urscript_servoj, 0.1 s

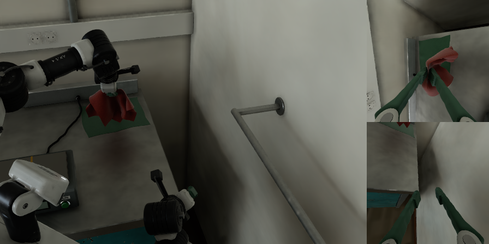R joints 83 21 -63 135 40 -106 -27, 595 -77 1002, 78 22 -58, 58 -58 57, 43. L joints 147 18 -111 49 -76 -9 -116, 868 377 1065, 51 34 -79, -64 -46 -61, 3. Torso joints 328. Camera -129 -471 1878, 70 39 -59, 49 -87 2
servoj([1.4540, 0.3644, -1.0937, 2.3533, 0.7054, -1.8550, -0.4723]) # right
rq_move(166) # right
servoj([2.5573, 0.3064, -1.9389, 0.8564, -1.3297, -0.1565, -2.0173]) # left
rq_move(249) # left
set_torso([0.328])

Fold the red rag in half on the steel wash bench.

servoj([1.4545, 0.3644, -1.0927, 2.3551, 0.7056, -1.8569, -0.4730]) # right
servoj([2.6226, 0.2093, -2.0152, 0.8210, -1.4301, -0.0041, -1.9075]) # left
rq_move(245) # left
